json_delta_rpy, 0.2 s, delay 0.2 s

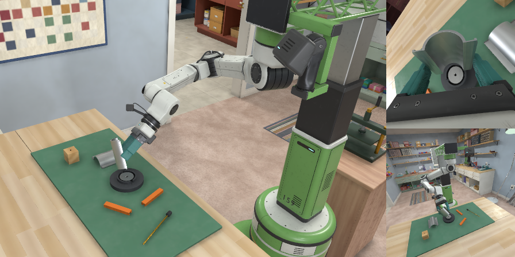R 735 -242 106, 78 1 -62, -32 -85 -41, 83. Base. Camera 1248 676 840, -57 -64 -51, -77 63 7

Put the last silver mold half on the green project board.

{"arm": {"position": {"x": -3.4, "y": -33.3, "z": 0.7}, "rotation": {"roll": 12.6, "pitch": 3.2, "yaw": -10.9}, "grip": 0.68}}
